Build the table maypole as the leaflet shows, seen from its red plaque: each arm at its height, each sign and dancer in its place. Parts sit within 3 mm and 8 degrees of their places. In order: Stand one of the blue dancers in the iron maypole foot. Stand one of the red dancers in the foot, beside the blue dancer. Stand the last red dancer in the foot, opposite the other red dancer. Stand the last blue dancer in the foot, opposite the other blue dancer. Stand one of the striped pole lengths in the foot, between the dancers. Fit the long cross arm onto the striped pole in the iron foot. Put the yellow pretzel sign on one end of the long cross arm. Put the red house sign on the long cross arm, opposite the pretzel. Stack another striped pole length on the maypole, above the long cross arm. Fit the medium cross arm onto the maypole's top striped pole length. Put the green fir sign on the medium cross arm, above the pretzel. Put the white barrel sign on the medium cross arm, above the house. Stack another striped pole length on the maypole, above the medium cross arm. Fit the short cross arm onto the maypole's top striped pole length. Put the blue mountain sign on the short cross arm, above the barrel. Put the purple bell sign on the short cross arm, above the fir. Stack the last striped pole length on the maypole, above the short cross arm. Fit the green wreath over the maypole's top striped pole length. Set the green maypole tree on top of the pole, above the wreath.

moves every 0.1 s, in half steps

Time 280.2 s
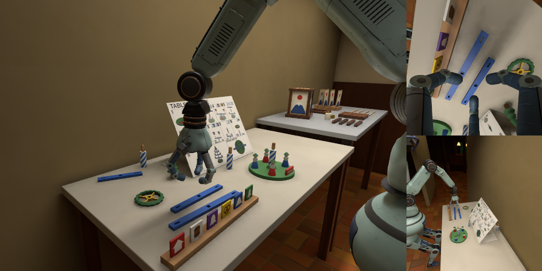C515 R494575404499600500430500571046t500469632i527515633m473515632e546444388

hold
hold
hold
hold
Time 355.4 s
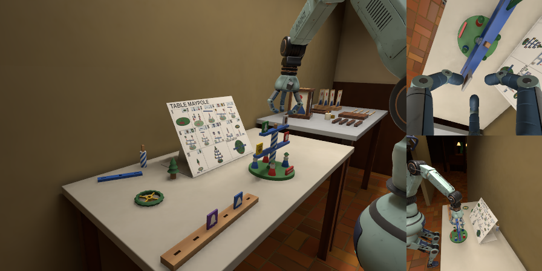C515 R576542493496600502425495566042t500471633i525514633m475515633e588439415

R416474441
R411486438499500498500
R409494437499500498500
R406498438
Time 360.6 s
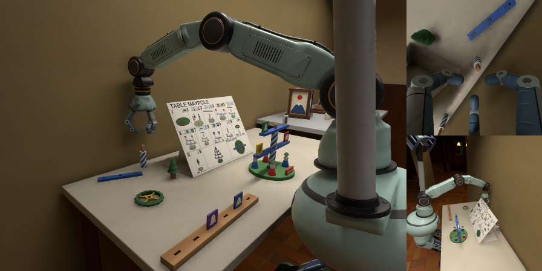C515 R440566486501600500426501567042t500471633i525514633m475515633e510476441

R484552500
R492528500
hold
hold
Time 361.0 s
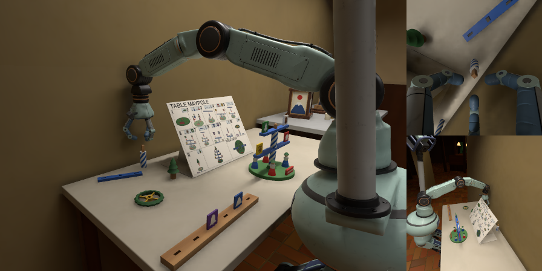C515 R439571486500600500425500567042t500471633i525514633m475515633e508482441

hold
hold
R498526500t500501500
R497554497t500503499i497498499m503498499
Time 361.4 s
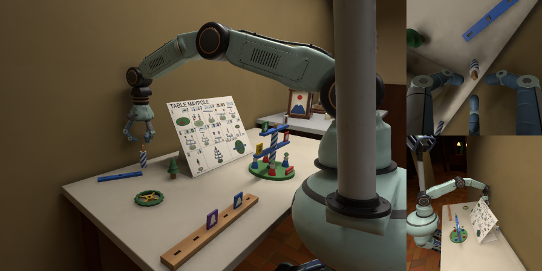C515 R438575485500600500425500567042t500472633i525514633m475515633e508483441

R496570499t500502500i498499500m502498500
R498568500500500502500t500502499i497498499m503498499
R500556500t500499500i500500501m500500501
R500540500t500500501
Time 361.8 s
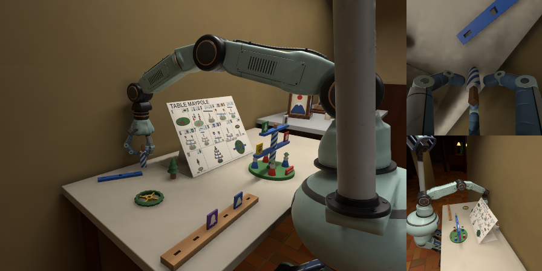C515 R438588485500600500425500567037t500473632i523513633m477513632e506491442

R500520500t500500501m500500501
R500506500
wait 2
Rt500505500i495497500m505497500
hold
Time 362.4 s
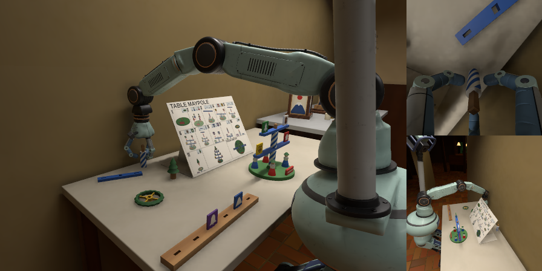C515 R438590485500600500425500567036t500474633i523513633m478513633e506492443

Rt500505500i495497500m505497500
Rt500503499i495497499m505497499
Rt500503500i495497500m505497500
Rt500503500i495497500m505497500
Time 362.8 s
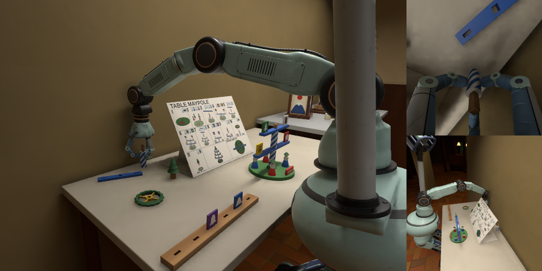C515 R438590485500600500425500567023t500480633i516509633m484509633e506492443

Rt500501500i499500500m502499500
Rt500501498i496498497m503498497
Rt500504496i493496494m506497494
Rt500506496i490494493m509495493
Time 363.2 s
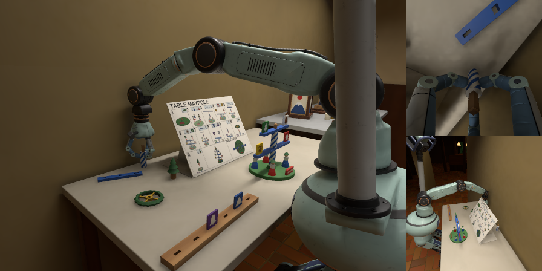C515 R438590485500600500425500567020t500480632i515509633m485508632e506492443

R500496500i491495494m508496495
R502488500i492496495
R502476500
R504460501
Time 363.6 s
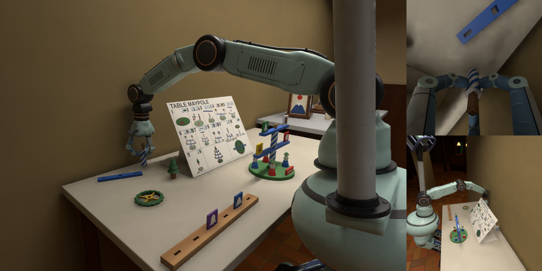C515 R438587485499600500425500567019t500481632i514508632m486508632e506490442

R511440499
R517414498
R523398498
R527394499499498498500
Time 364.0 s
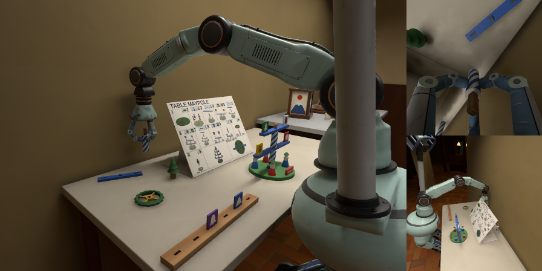C515 R442570485499600500425499567019t500481632i514508632m486508632e511476441

R527394499
R527392499500498500500
R529392499500498500500
R529392499
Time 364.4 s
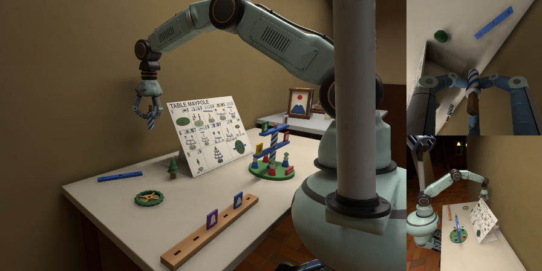C515 R448547485499600500424499565019t500481632i514508632m486508632e518462438

R529396499499498498500
R532396498
R538400497500498498500
R548412498500496500500
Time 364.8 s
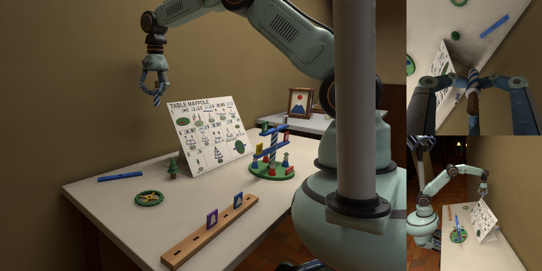C515 R455524484500600500423500564019t500481632i514508632m486508632e525451434

R569436497498496500500
R589470498499494498500
R604494498500492498500
R608508497500494498500
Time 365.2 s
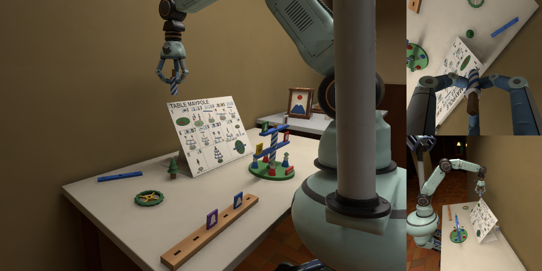C515 R473516484499600500421500561019t500481632i514508632m486508632e539438429

R609514495499494498500i493495495
R607518494498492500500
R606518496500492500500
R606518496500494498500
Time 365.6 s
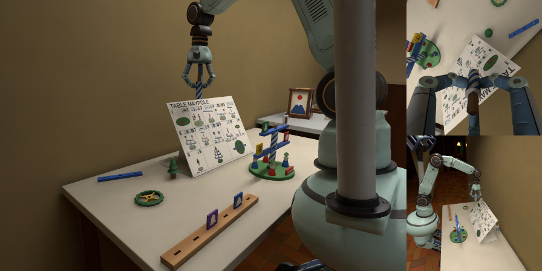C515 R497520483499600500417499556019t500481632i514508632m486508631e553429422

R606518496500494498500
R606518496500494498500
R609518495499494498500
R606518496499492498500
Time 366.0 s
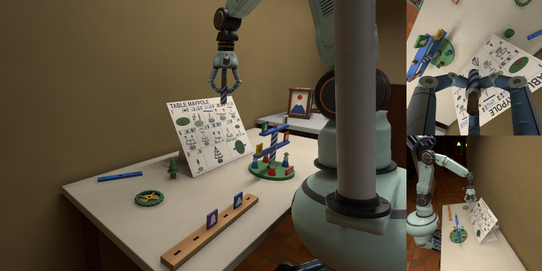C515 R520524482499600500415499553019t500481632i514508632m486508631e562424415

R608518497500492498500
R608518497500494498500
R606518496500494498500
R606520496500494498500
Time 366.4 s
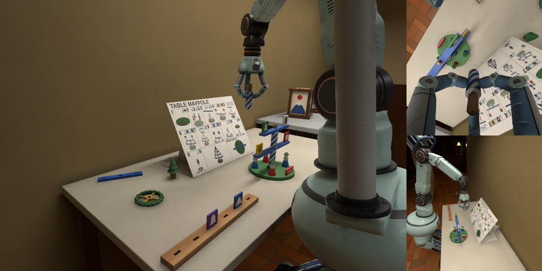C515 R543528481499600500412499548019t500481632i515508632m486508631e568422410

R606522496501492496500
R602526497501492496500
R583532499
R552538499499498498500
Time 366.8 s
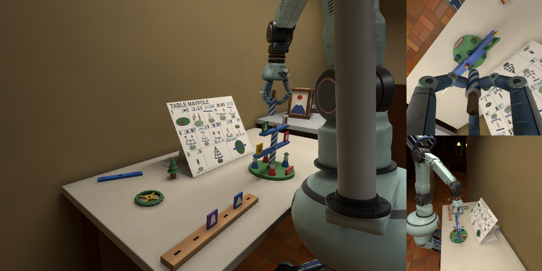C515 R564534480499600500410499544019t500481632i515508632m486508631e570421409

R525530500
hold
hold
hold
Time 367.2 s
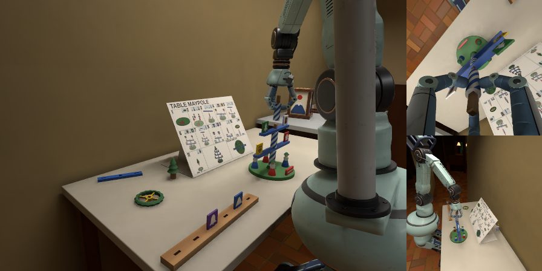C515 R568537480500600499410500543019t500481632i515508632m486508631e570422411

R500502502
R500506502
R500510500502500500500
R500510500
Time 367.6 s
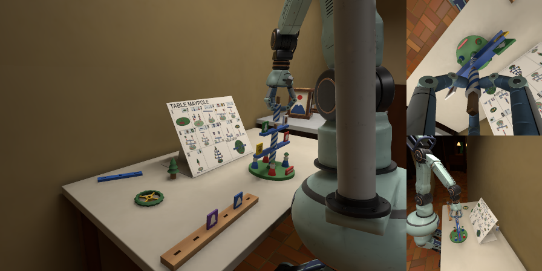C515 R568539480500600500410500543019t500481632i515508632m486508631e569422412

R502508500
R502508500m507495496
R500508500
R500510500
